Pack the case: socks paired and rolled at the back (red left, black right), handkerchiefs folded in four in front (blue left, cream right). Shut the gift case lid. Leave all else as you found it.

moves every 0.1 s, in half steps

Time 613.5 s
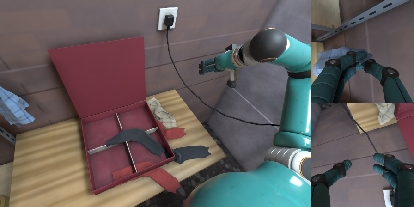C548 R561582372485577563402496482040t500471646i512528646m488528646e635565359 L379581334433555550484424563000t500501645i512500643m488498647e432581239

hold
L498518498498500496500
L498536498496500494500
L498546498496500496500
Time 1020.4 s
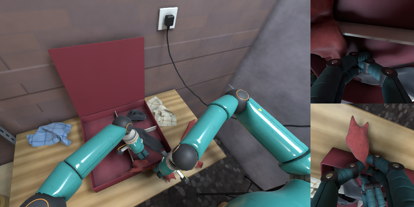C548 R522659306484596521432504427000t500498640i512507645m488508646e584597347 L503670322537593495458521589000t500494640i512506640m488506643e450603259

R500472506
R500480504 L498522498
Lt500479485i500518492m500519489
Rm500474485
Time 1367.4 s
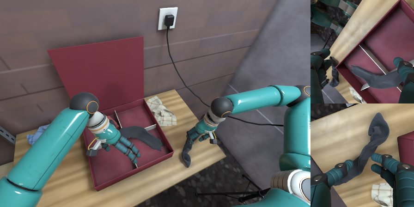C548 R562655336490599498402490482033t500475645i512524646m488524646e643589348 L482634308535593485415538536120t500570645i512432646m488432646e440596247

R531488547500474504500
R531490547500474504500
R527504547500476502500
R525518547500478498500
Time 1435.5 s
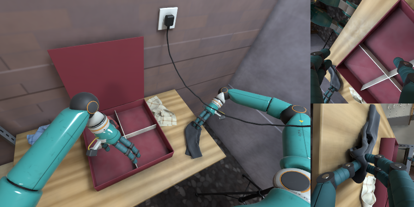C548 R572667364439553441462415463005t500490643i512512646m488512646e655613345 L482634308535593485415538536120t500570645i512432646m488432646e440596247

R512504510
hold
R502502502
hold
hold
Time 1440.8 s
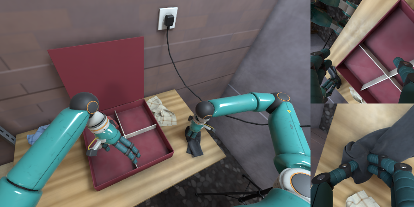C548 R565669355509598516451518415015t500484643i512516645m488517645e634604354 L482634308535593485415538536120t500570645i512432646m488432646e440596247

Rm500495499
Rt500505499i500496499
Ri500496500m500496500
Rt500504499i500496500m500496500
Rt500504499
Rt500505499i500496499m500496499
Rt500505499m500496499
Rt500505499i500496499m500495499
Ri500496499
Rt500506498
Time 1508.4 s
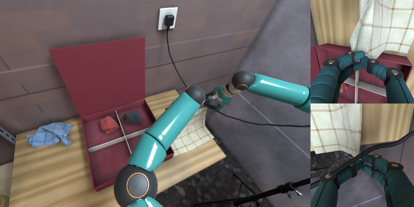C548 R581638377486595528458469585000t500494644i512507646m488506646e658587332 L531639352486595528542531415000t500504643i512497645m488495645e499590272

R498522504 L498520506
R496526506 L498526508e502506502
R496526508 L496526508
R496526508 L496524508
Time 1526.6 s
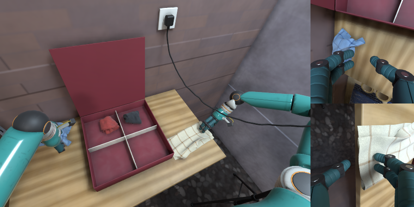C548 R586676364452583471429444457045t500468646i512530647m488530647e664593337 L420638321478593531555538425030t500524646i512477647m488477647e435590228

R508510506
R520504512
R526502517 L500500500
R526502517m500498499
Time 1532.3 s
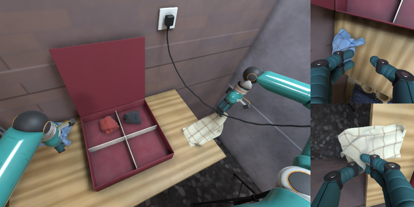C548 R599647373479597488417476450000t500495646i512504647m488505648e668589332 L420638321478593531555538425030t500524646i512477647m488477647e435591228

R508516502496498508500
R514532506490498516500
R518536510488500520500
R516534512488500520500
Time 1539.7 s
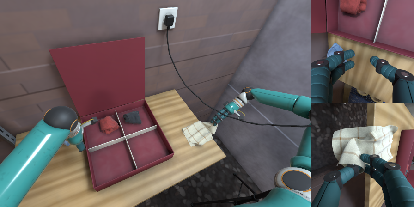C548 R600670373437567461443426465000t500495646i512504647m488505647e667598336 L441637322481594528553533422029t500524646i512478647m488478647e437588233

L580494506496504496500
L580494504494504498500
L582496504494504498500
L580496506496504496500e515488536
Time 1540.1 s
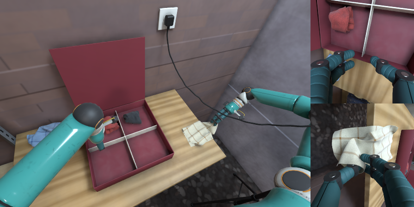C548 R600670373437567462443426465000t500495646i512504647m488505647e667597336 L456636323483595525552530420029t500524646i512478647m488478647e439587240

L578494506496504496500e517486536
L578494508494504496500e521488542
L584504516494504496500
L585510524494504496500
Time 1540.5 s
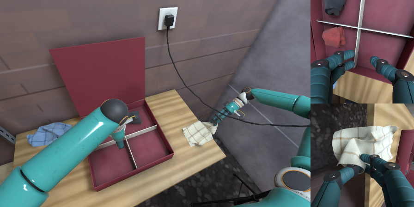C548 R600670373437567462443426465000t500495646i512504647m488505647e667597336 L474635324487597522550526417029t500524646i512478647m488478647e444585250

L587514524494504496500
L588512522494504496500
L588512522494504496500e545496561
L588510522494504496500
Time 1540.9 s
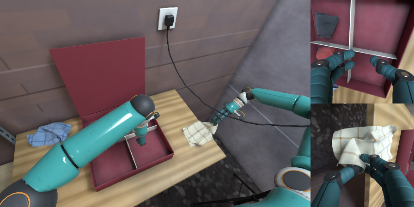C548 R600670373437567462443426465000t500495646i512504647m488505647e667597336 L496638330490598517548520414029t500524646i512478647m488478647e452585263

L588512522494504496500
L588514522494504496500
L586512520494504498500
L586510520494504498500
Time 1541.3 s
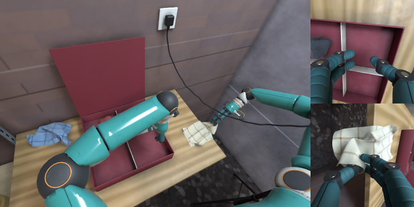C548 R600670373437567462443426465000t500495646i512504647m488505647e667597336 L513640334493599513546515413029t500524646i512478647m488478647e465586276

L588510520496504496500e565500545
L590512522496504496500
L579522524496502496500
L569534528496500496500
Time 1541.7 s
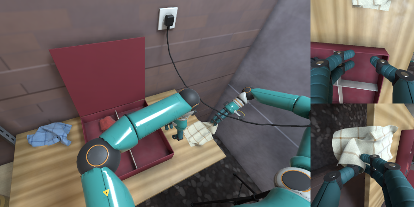C548 R600670373437567462443426465000t500495646i512504647m488505647e667598336 L534644339496600509544510411029t500524646i512478647m488478647e479587286

L563544525496500498500
L561542523498500498500
L563542523498500498500
L563544523496500498500e568524522
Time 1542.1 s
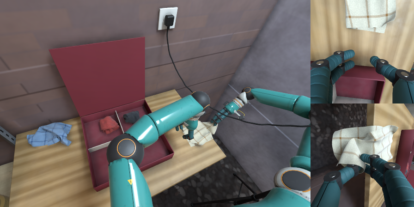C548 R600670373437567462443426465000t500495646i512504647m488505647e667598336 L548653344497600506544506411029t500524646i512478647m488478647e493594292

L565544525496500498500e574524518
L565544525498500498500
L553556523498500498500
L540562519
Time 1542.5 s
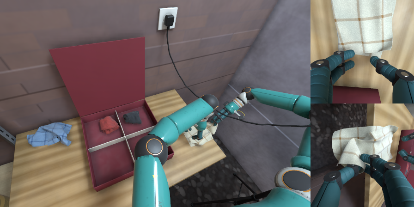C548 R600670373437567462443426465000t500495646i512504647m488505647e667597336 L560662349498600503544503410029t500524646i512478647m488478647e509601296

L520540512
L506512504
hold
hold
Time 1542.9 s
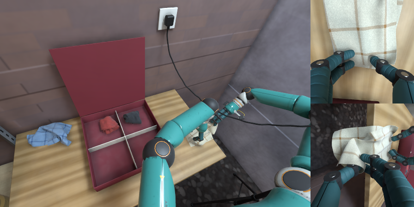C548 R600670373437567462443426465000t500495646i512504647m488505647e667597336 L564669351498600503544503410029t500524646i512478647m488478647e513604296

hold
L500506500
L500514500
L500516500
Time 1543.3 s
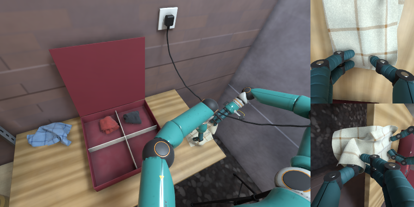C548 R600670373437567462443426465000t500495646i512504647m488505647e667597336 L564670351499600503544503410029t500524646i512478647m488478647e513605296

L500514500
L500514500
hold
hold
hold
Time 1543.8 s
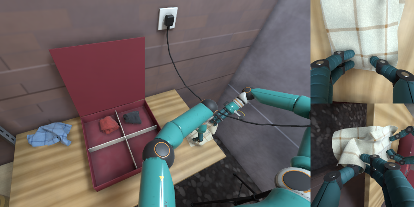C548 R600670373437567462443426465000t500495646i512504647m488505647e667597336 L564671351499600502544502410028t500523645i512478647m488478646e513606296

Lt500500501
hold
hold
hold
Lt500501501
Lm500501499
hold
hold
hold
Lm500499501
hold
hold
Lt500502501
hold
hold
Lt500502502
hold
hold
hold
hold
hold
hold
Lt500503501
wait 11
Lt500503501
Lm500500499
hold
hold
hold
R504498500500504500500 L492510498m500500501
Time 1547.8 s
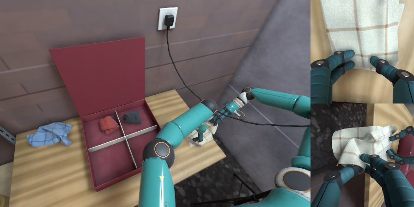C548 R600670373437567462443426465000t500495646i512504647m488505647e667597336 L564671351499600502544502410028t500523645i512478647m488478646e513606296

R504496502500508500500 L482508494
R502496500500506498500 L470508487
R494496498502502494500 L460508481e448492497
R484498494 L454508479
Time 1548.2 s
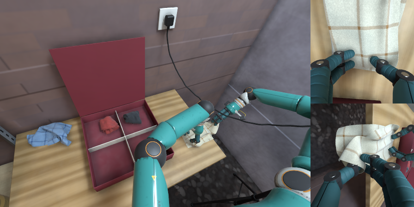C548 R600669373437569465440427466000t500495646i512504647m488505647e668596334 L559671349499600503545503411028t500523645i512478647m488478647e506605296

R474500489 L455508477
R466504485 L456508479t500502501
R460508483e492498508 L456508479
R460508481 L456508479
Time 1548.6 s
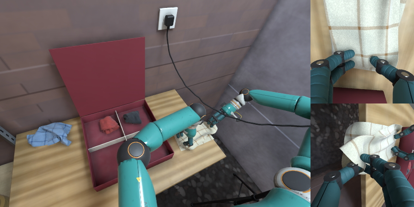C548 R594670370437569465439428466000t500495646i512504647m488505647e667596335 L551671345499600503545503411028t500523645i512478647m488478647e494603294

R462506481 L458510479
R478508486500500500500 L472508485
R492504496 L486508494
hold
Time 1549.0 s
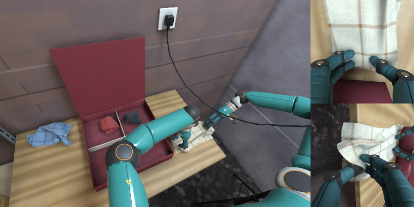C548 R588671367437569465440428466000t500495646i512504647m488505647e667596336 L544671342499600503545503411028t500523645i512478647m488478647e488603292

Lt500502501
hold
hold
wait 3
R492494498500500498500
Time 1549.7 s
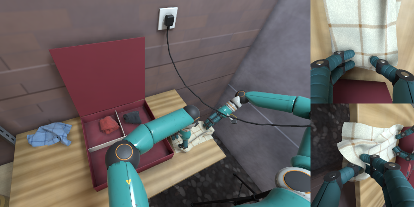C548 R588671367437569465440428466000t500495646i512504647m488505647e667596336 L544671342499600503545503411028t500523645i512478647m488478647e488603292

R488488496502500498500t500510495i500493497m500491496
R498488500502500498500t500499498i500503499m500501498
R512496508t500498499i500502500m500501499
R520500510500500498500t500489499i500511500m500510499
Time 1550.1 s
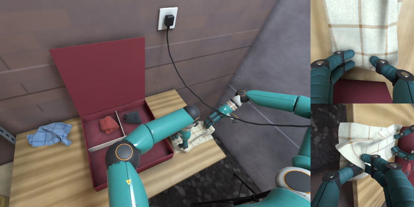C548 R588669367438571466439429465000t500494645i512506646m488506646e667595335 L544671342499600503545503411028t500523645i512478647m488478647e488603292

R522502510502500496500t500494500i500505500m500505500
R522502512t500489500i500511500m500511500
R524502515t500496500i500504500m500504500
R524502515500500498500t500493500i500507500m500507500
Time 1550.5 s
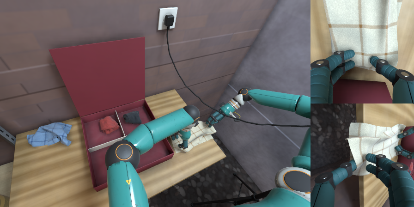C548 R593669370439572466437431465015t500483645i512515646m488515646e668595335 L544671342499600503545503411028t500523645i512478647m488478647e488603292

R522504510t500496500
R512514504500502502500t500489500i500512500m500512500
R502526496496504508500t500496500i500504500m500504500
R496532492494504512500t500490500i500510500m500510500
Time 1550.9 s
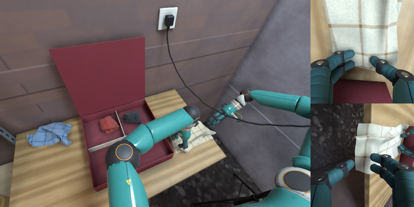C548 R596672370437570466438429466032t500475645i512524647m488524646e668596335 L544671342499600503545503411028t500523645i512478647m488478647e488603292

R496530494494504512500t500488500i500512500m500512500
R498518498
hold
R498500500
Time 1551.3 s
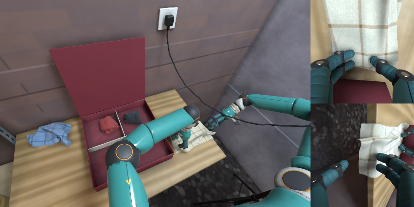C548 R595676370433566465442425469052t500465645i512534647m488534646e667598336 L544671342499600503545503411028t500523645i512478647m488478647e488603292

hold
hold
hold
hold
R492502496t500498500i500502500m500502500
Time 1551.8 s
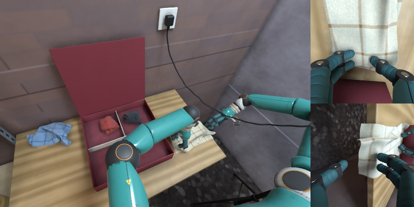C548 R595676369433566466441425469055t500463645i512535647m488536646e667598336 L544671342499600503545503411028t500523645i512478647m488478647e488603292

R486504490t500497500i500504500m500504500
R482506488500500498500t500497500m500503500
R482506490i500502500
R478504488
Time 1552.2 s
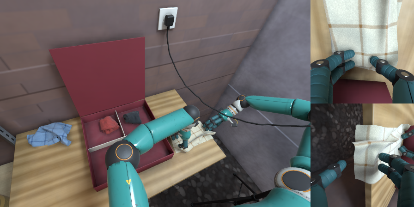C548 R591677367434567466441425469061t500461645i512539647m488538646e667598336 L544671342499600503545503411028t500523645i512478647m488478647e488603292

R474502485
R470500483
R472496487t500504500i500496500m500496500
R490490496t500507500i500493500m500494500 Lt500501501
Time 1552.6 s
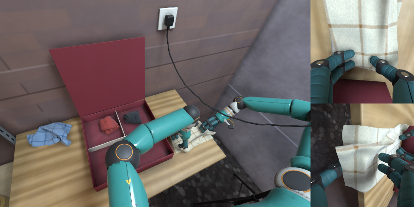C548 R585677364434567466441425469058t500462645i512537647m488537646e666599336 L544671342499600503545503411028t500523645i512478647m488478647e488603292

R508484504500500502500t500504500i500497500m500497500
R516484508498500506500t500502500i500497500m500498500
R516486510496500506500t500509500i500491500m500490500
R514488510496500508500t500512500i500488500m500488500 Lt500502501
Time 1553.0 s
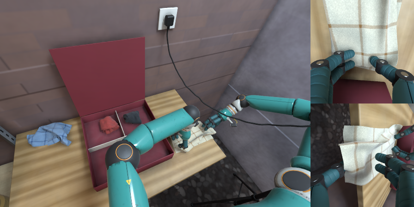C548 R588673366431564465444423471043t500469646i512530647m488530646e667597335 L544671342499600503545503410028t500523646i512478647m488478647e488603292

R512492508496500510500t500505500i500495500m500495500
R506498506496500508500t500505500i500495500m500495500e504518500
R502502504494500508500t500505500i500495500m500495500e510532496
R506502502496500506500e512530494
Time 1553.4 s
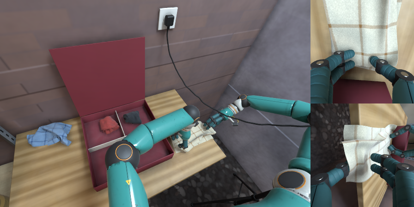C548 R589672366428558463448419473030t500476646i512523647m488523646e668601335 L544671342499600503545503411028t500523646i512478647m488478647e488603292

Rt500505500i500495500m500495500e508512494
R500500500500500502500t500505500i500495500m500495500
Rt500505500i500495500m500495500
R500500502t500505500i500495500m500495500
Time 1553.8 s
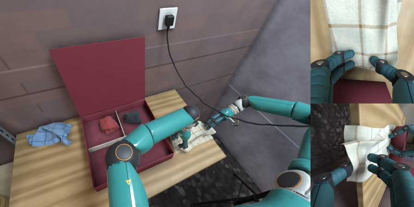C548 R590672366427557462450418474017t500483645i512517647m488517646e669603334 L544671342499600503545503411028t500523646i512478647m488478647e488603292

Rt500505500i500495500m500495500
Rt500505500i500495500m500495500
Rt500505500i500495500m500495500
Rt500505500i500495500m500495500
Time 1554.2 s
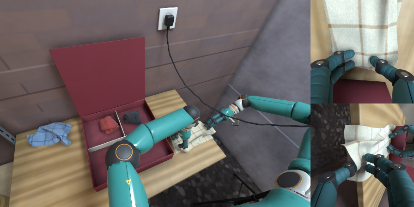C548 R590672367427557462450418474006t500488646i512512647m488512647e669603334 L544671342499600503545503411028t500523646i512478647m488478647e488603292

Rt500505500i500495500m500495500
Rt500505500i500495500m500495500
Rt500505500i500494500m500495500
Rt500505500i500494500m500495500
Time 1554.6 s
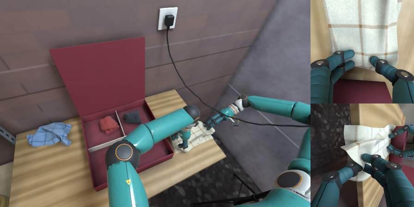C548 R590672367427557462450418474000t500494646i512507648m488507647e669603335 L544671342499600503545503411028t500523646i512478647m488478647e488603292

Rt500505500i500494500m500494500 Lt500502500
Rt500503499i500497499m500498499
Rt500509496i500492496m500493497
Rt500513494i500488495m500490496 L498508498t500502501
Rt500515493i500487494m500488495
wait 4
Lm500499499
Lt500503501
hold
hold
